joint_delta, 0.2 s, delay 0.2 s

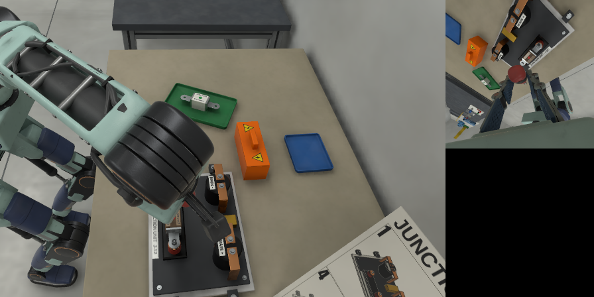R joints 43 59 5 24 17 115 -7, 519 -324 200, -2 44 -90, -48 -79 -38, 33. Torso joints 297. Camera 555 -620 674, 7 63 -77, 100 0 9

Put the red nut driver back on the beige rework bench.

R561529720533338505639468
